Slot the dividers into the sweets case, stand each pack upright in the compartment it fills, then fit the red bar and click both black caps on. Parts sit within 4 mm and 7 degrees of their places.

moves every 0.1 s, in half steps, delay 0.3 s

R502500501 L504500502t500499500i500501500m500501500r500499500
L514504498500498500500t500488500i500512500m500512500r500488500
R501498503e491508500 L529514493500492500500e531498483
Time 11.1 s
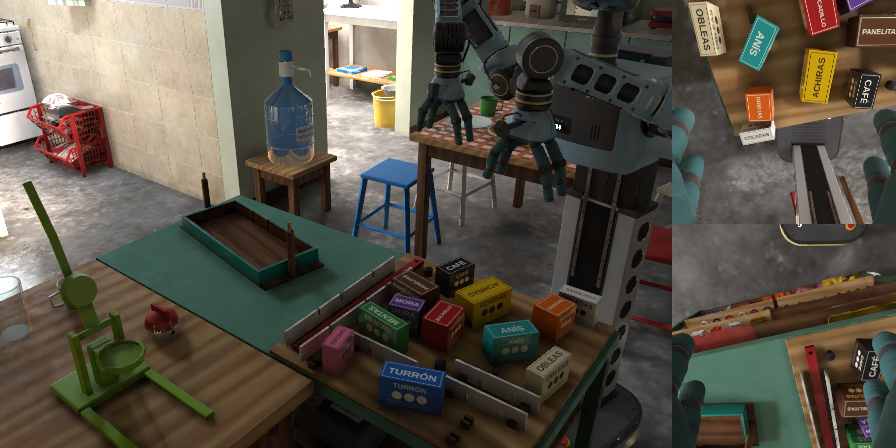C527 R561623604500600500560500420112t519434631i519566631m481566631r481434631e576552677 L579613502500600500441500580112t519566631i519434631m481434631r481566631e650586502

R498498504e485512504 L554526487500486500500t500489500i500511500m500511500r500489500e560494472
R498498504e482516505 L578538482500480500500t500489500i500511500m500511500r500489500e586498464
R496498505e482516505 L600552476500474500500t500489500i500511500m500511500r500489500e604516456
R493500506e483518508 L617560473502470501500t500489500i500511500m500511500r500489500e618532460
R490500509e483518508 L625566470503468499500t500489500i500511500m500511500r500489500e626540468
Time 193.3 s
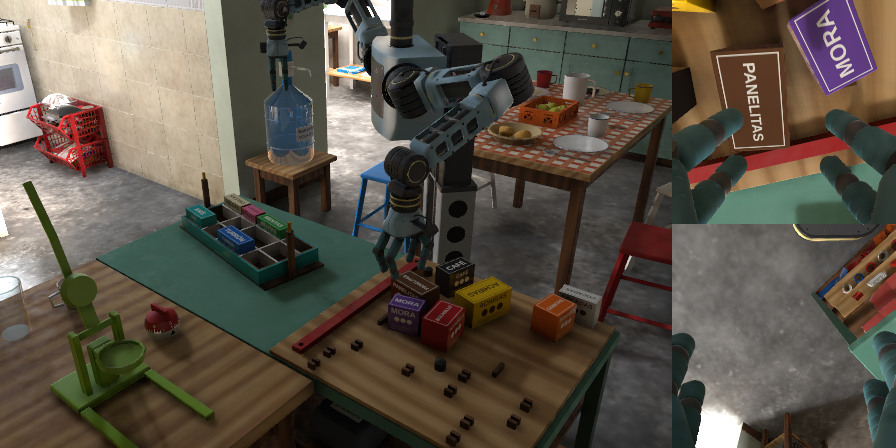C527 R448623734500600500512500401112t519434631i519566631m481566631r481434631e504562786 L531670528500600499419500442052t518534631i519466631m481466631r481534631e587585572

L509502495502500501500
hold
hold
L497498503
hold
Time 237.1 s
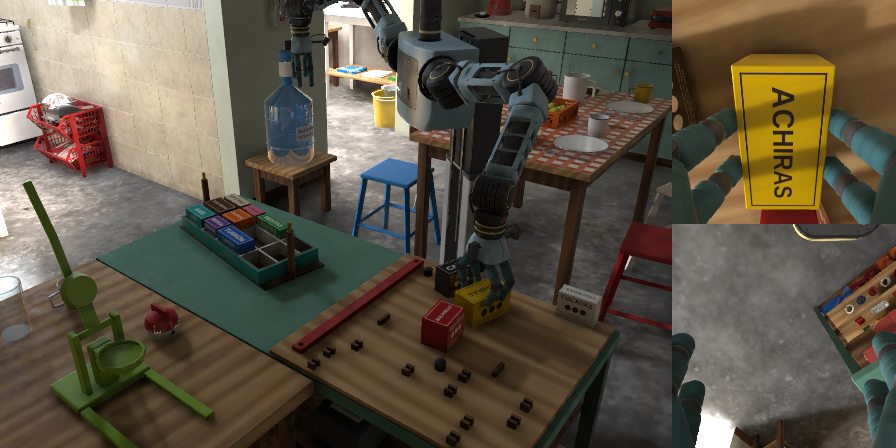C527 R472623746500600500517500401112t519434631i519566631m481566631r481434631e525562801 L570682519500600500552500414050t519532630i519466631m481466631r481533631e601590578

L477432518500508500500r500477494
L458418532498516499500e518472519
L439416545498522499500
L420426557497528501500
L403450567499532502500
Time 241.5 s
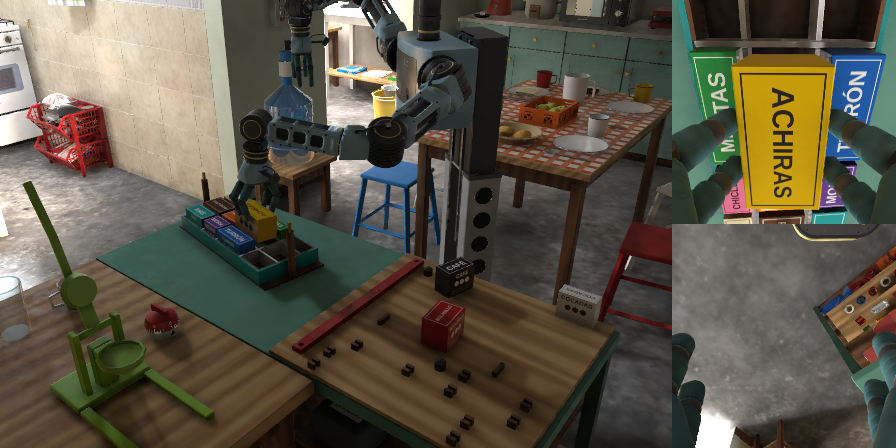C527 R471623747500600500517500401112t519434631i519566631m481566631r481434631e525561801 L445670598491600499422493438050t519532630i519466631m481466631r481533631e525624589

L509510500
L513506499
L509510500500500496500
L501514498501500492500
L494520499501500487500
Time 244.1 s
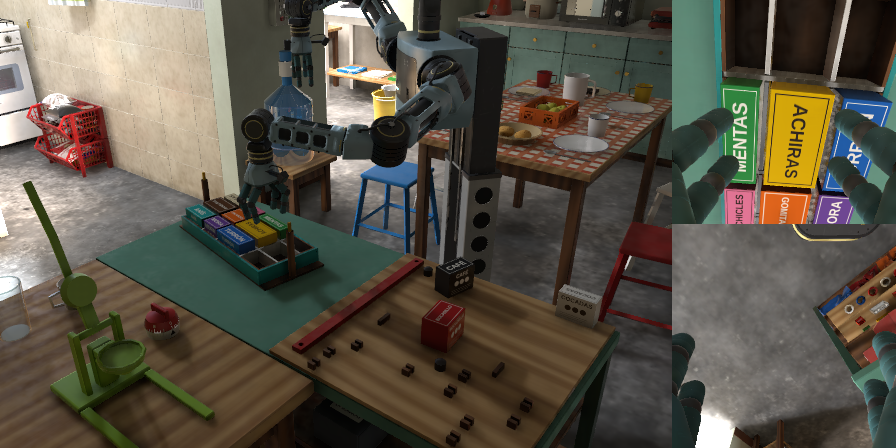C527 R471623747500600500517500401112t519434631i519566631m481566631r481434631e525561801 L456668592500600498432499427065t519540631i519459631m481460631r481540631e532623583

L645498435503448497500
L645502435502446496500
L645504435501446498500
L645504435501446498500
L643504434503448499500e620378516
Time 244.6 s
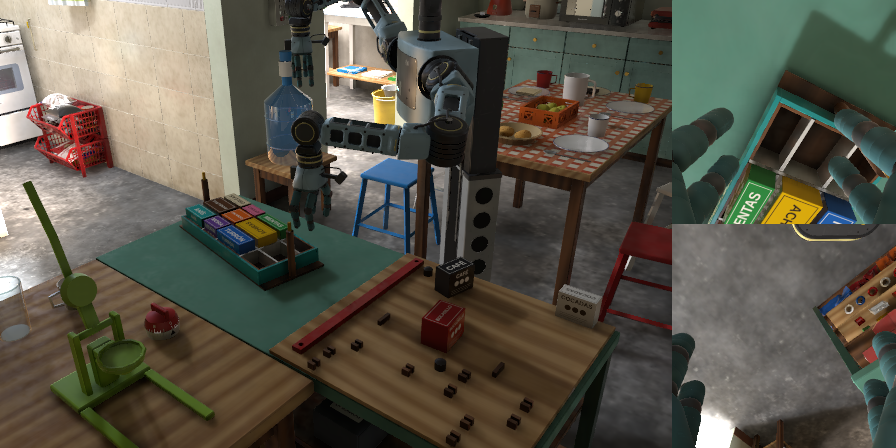C527 R472623746500600500517500401112t519434631i519566631m481566631r481434631e525561801 L487667578500600499465499406065t519540631i519459631m481460631r481540631e563614570

L644504432503448499500
L644504432503446499500
L645504433501446498500
L645502435501446498500
L642502436500448500500
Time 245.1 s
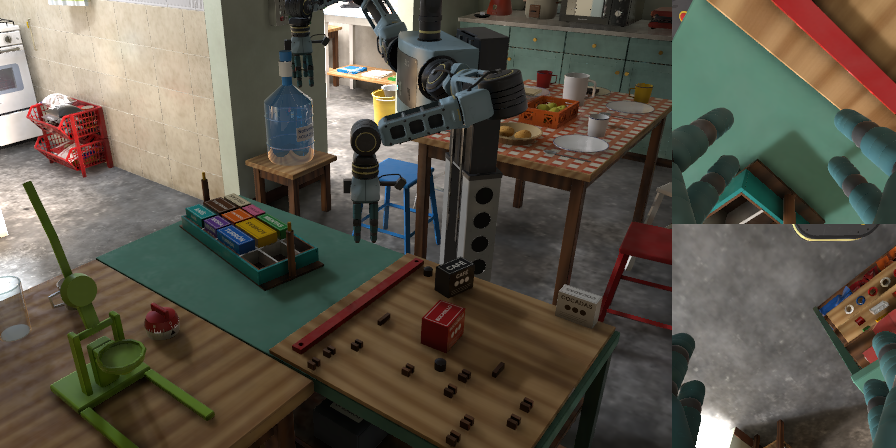C527 R472623746500600500517500401112t519434631i519566631m481566631r481434631e525562801 L518669563500600500504500400065t519540631i519459631m481460631r481540631e590588573

L637502438500450500500e558462547
L623504445500456500500e548476541
L606504453501462498500e535486531
L581502464499470497500e523490521
L560500472499478497500
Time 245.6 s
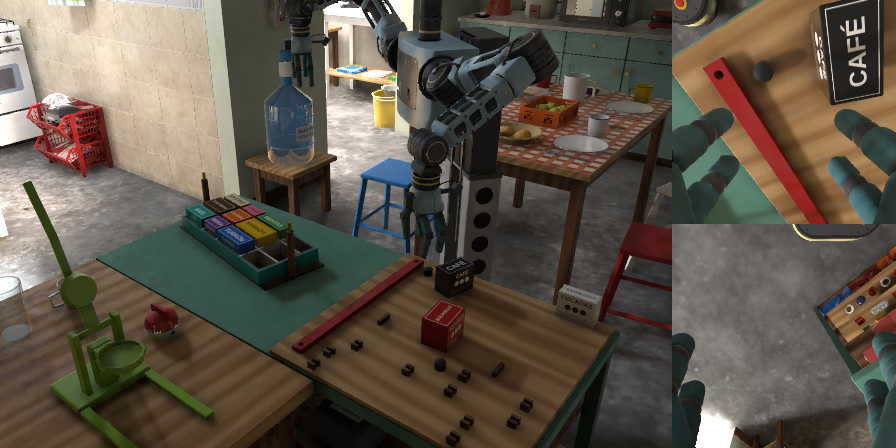C527 R472623746500600500517500401112t519434631i519566631m481566631r481434631e525561801 L548670549499600500542501409065t519540631i519459631m481460631r481540631e604576585

L535500485498488499500
hold
hold
hold
hold
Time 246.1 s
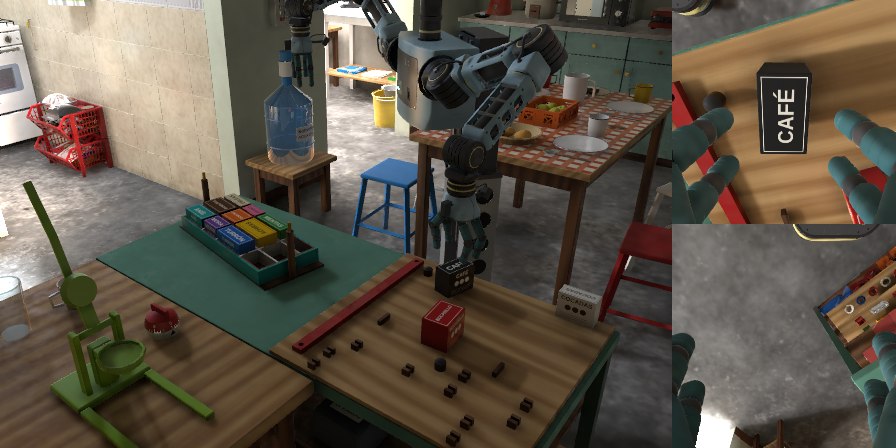C527 R472623746500600500517500401112t519434631i519566631m481566631r481434631e525561801 L561670543500600500556500417065t519540631i519459631m481460631r481540631e608575588

hold
hold
L500498504
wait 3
L501516503t500499500i500501500m500501500r500499500
L501536503t500495500i500507500m500507500r500493500
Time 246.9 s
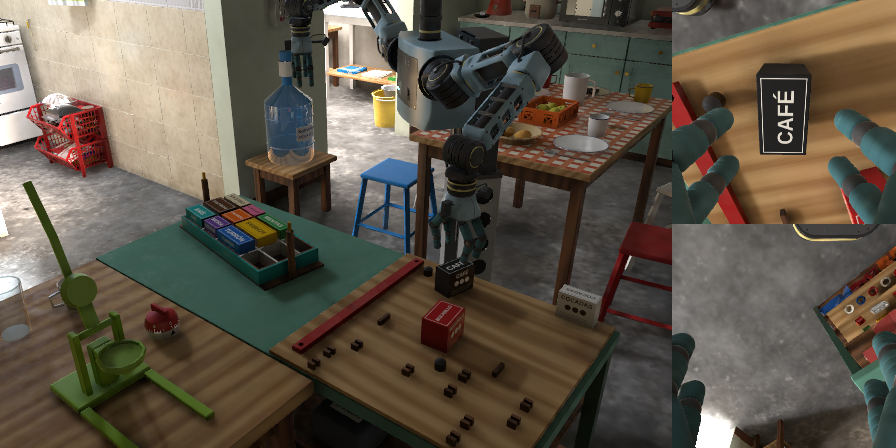C527 R472623746500600500517500401112t519434631i519566631m481566631r481434631e525561801 L560670544500600500556500417065t519540631i519459631m481460631r481540631e608574588

L501552503t500499500i500501500m500501500r500499500
L502558501i500501500
L502550501500500500500m500498500r500502500
L501538503
L501522503
hold
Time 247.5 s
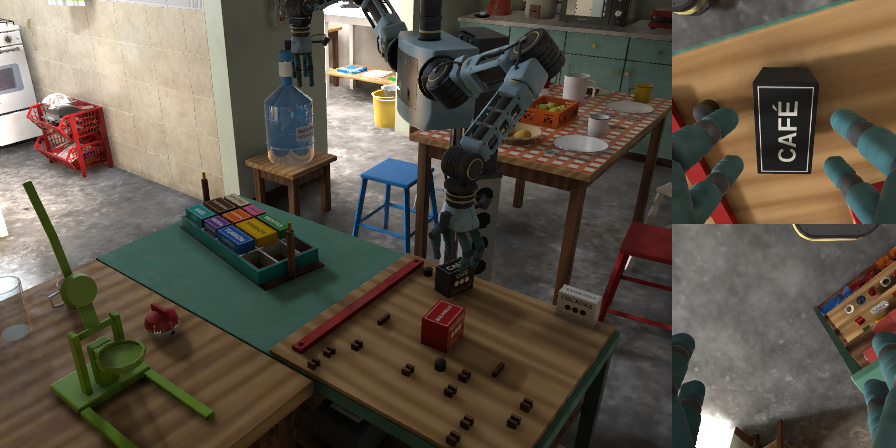C527 R471623746500600500517500401112t519434631i519566631m481566631r481434631e525561801 L560679544500600500555500417060t519539631i519462631m481462631r481538631e605578584

hold
hold
Lt500493500i500506500m500506500r500494500
Lt500487500i500512500m500512500r500488500
Li500512500m500512500r500488500
Lt500499500i500502500m500502500r500498500
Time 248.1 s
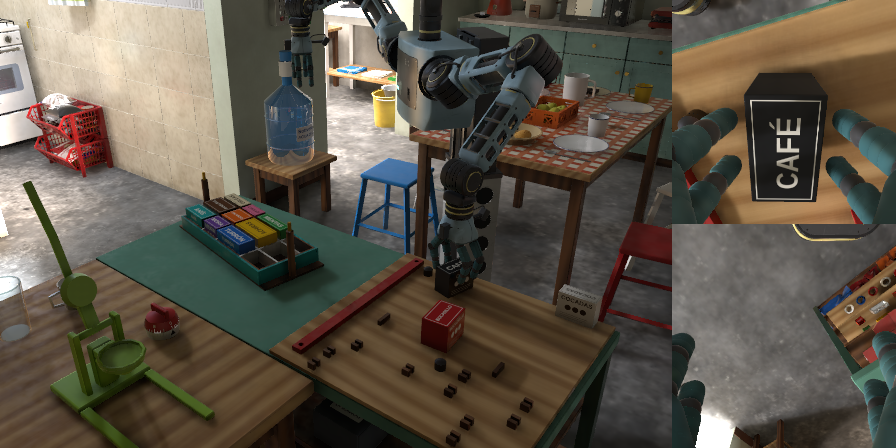C527 R472623746500600500517500401112t519434631i519566631m481566631r481434631e525561801 L560683544500600500555500417061t519539631i519462631m481462631r481538631e604579583

Lt500496499i500508498m500508498r500493498
Lt500489497i500518495m500517495r500483495
Lt500483495i500527491m500526491r500474491
Lt500484496i500525492m500524492r500475492
L501494503
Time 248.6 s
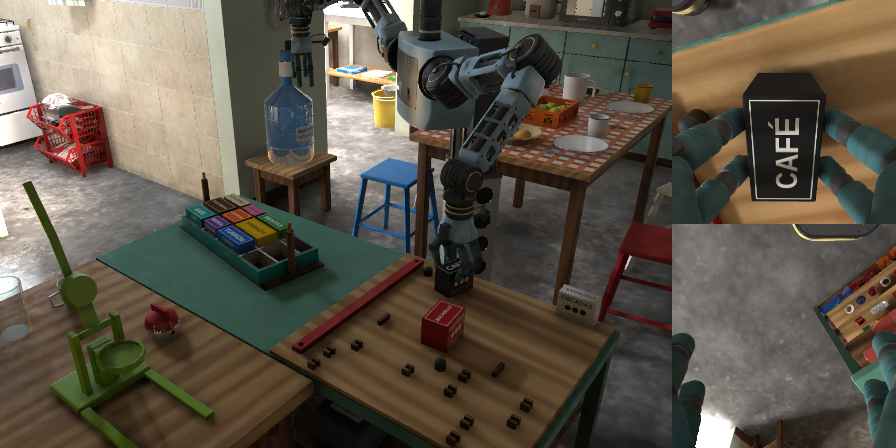C527 R471623746500600500517500401112t519434631i519566631m481566631r481434631e525561801 L560684544500600500555500417040t519528630i519472631m481472631r481528630e604579583

L498478504500502500500r500477493
L491458505500504500500
L472440509498512499500e510488513
L445432515497522501500
L414430521497534501500
L389432528497542501500
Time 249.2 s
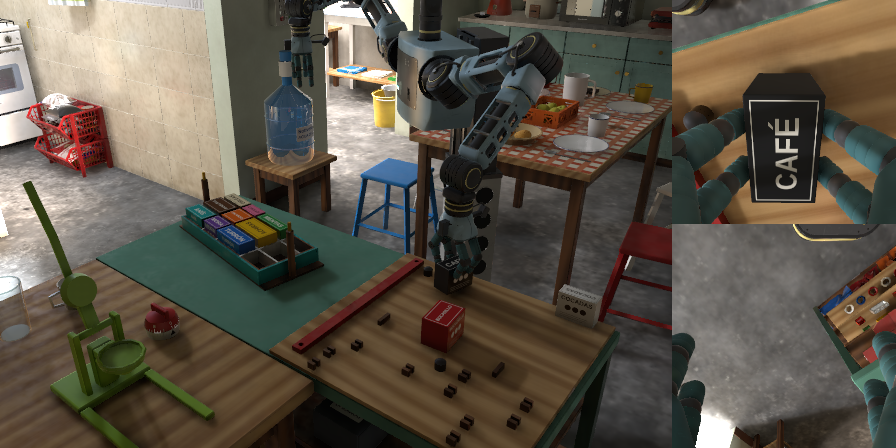C527 R472623746500600500517500401112t519434631i519566631m481566631r481434631e525561801 L559679544500600500554500416038t519527630i519473631m481473630r481527630e605577585

L374440534497548501500
L364446536497552503500
L361452537497554503500e444548454
L362452535497554503500e434562451
L362454535496554505500e425576452
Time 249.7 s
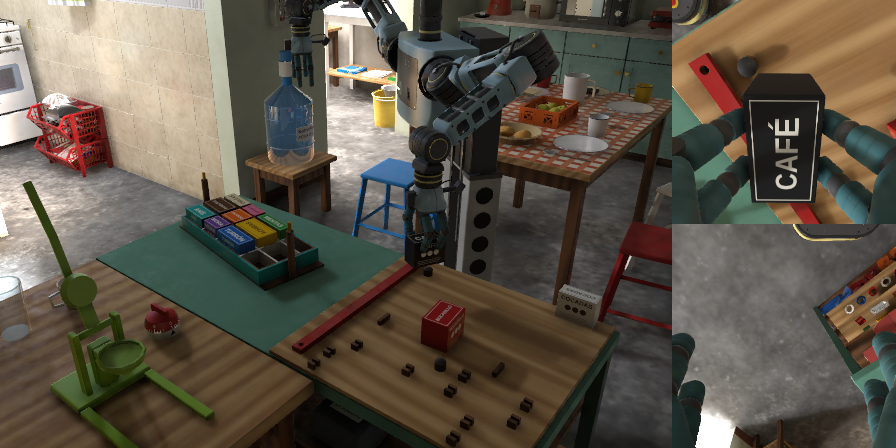C527 R471623746500600500517500401112t519434631i519566631m481566631r481434631e525561801 L534664550500600497524498403038t519527630i519473631m481473630r481527630e599579580

L362454535496554505500
L361454537498554505500
L362454535498554505500
L362456535498552505500
L361458537498552505500
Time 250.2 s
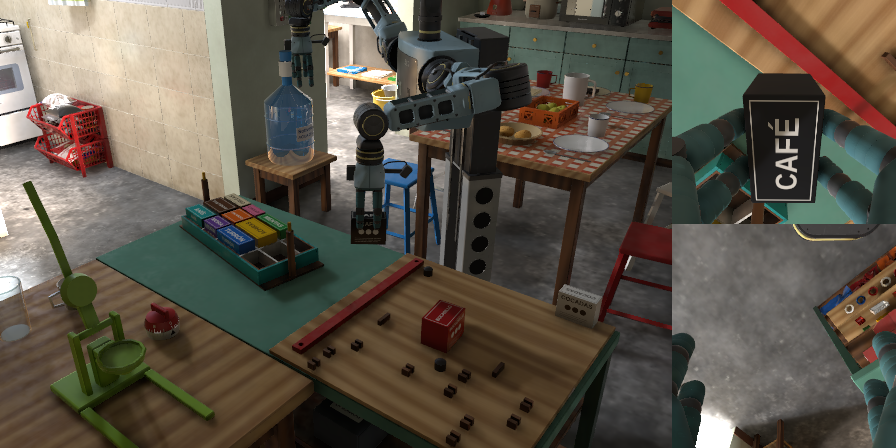C527 R472623746500600500517500401112t519434631i519566631m481566631r481434631e525561801 L506654556497600496487495401038t519527630i519473631m481473630r481527630e581596570

L360466539498554505500
L360474539496554505500
L373484536495550507500
L390494532495544507500
L415516524496534505500
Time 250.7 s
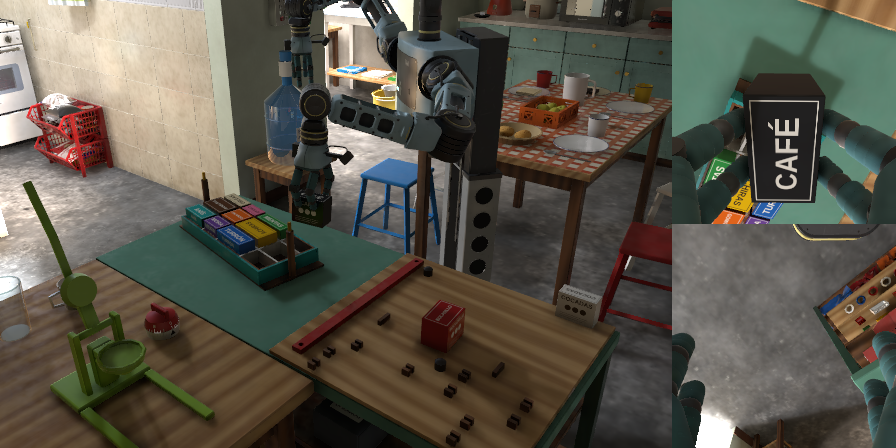C527 R471623746500600500517500401112t519434631i519566631m481566631r481434631e525561801 L472645564492600498445494417038t519527630i519473631m481473630r481527630e548617573

L436542516496526505500
L454576510496518505500
L466598509498514504500
L473600506498510504500
L481590505498508504500
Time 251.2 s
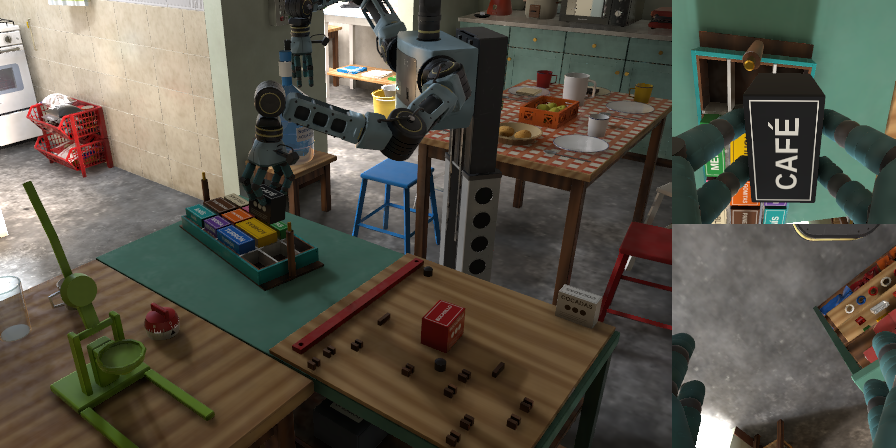C527 R471623747500600500517500401112t519434631i519566631m481566631r481434631e525561801 L454649569490599499426492433038t519527630i519473631m481473630r481527630e531618582

L488572503
L497554501
L503532499
hold
hold
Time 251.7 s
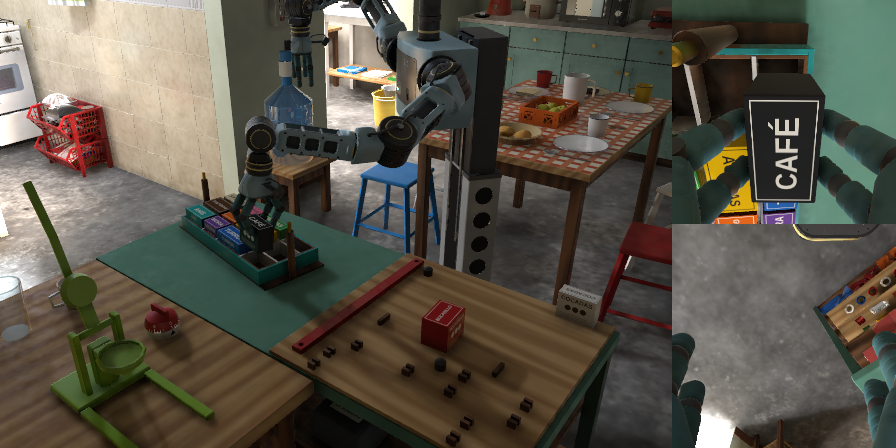C527 R471623746500600500517500401112t519434631i519566631m481566631r481434631e525561801 L448669570488599500422491438038t519527630i519473631m481473630r481527630e530624585

hold
hold
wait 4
L504504500
L504510500498500499500
L504514500
